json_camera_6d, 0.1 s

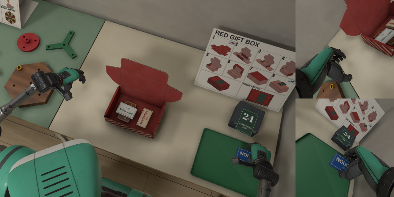R 415 241 1149, -2 39 92, 37 -85 37, 45, tips 16 16 125, 21 76 126, 4 76 125, -12 76 122, -28 73 109. L -311 -50 1206, -2 40 92, -59 74 -33, 62, tips 15 -9 125, 21 -85 126, 4 -86 125, -13 -86 122, -27 -88 109. Base. Camera 1226, 2 -40 -92
{"right": {"position": [0.415, 0.241, 1.149], "rotation": [-0.929, -0.347, 0.127, 0.369, -0.851, 0.374], "gripper": 0.045, "thumb": [0.016, 0.016, 0.125], "index": [0.021, 0.076, 0.126], "middle": [0.004, 0.076, 0.125], "ring": [-0.012, 0.076, 0.122], "little": [-0.028, 0.073, 0.109]}, "left": {"position": [-0.311, -0.050, 1.206], "rotation": [0.807, 0.549, -0.216, -0.590, 0.735, -0.334], "gripper": 0.062, "thumb": [0.015, -0.009, 0.125], "index": [0.021, -0.085, 0.126], "middle": [0.004, -0.086, 0.125], "ring": [-0.013, -0.086, 0.122], "little": [-0.027, -0.088, 0.109]}, "base": [0.000, 0.000, 0.000]}

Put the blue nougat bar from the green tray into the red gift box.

{"right": {"position": [0.384, 0.223, 1.134], "rotation": [-0.962, -0.260, 0.079, 0.270, -0.881, 0.390], "gripper": 0.030, "thumb": [0.015, 0.031, 0.122], "index": [0.021, 0.067, 0.124], "middle": [0.004, 0.072, 0.124], "ring": [-0.012, 0.073, 0.122], "little": [-0.028, 0.072, 0.109]}, "left": {"position": [-0.311, -0.050, 1.206], "rotation": [0.807, 0.549, -0.216, -0.590, 0.735, -0.334], "gripper": 0.062, "thumb": [0.015, -0.009, 0.125], "index": [0.021, -0.085, 0.126], "middle": [0.004, -0.086, 0.125], "ring": [-0.013, -0.086, 0.122], "little": [-0.028, -0.087, 0.109]}, "base": [0.000, 0.000, 0.000]}
